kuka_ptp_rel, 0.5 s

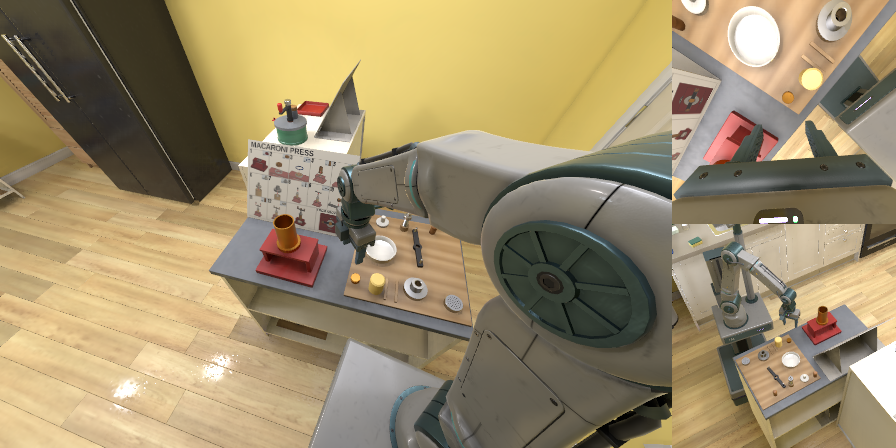R joints -63 8 -19 119 4 53 83, 339 279 973, 0 1 -100, -66 -75 -1, 60. Torso joints 455. Camera -4 181 1465, 62 26 -74, 39 -92 0

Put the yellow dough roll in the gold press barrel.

PTP_REL {A1 8.01, A2 -0.16, A3 -1.00, A4 12.05, A5 1.06, A6 -11.68, A7 -28.74}
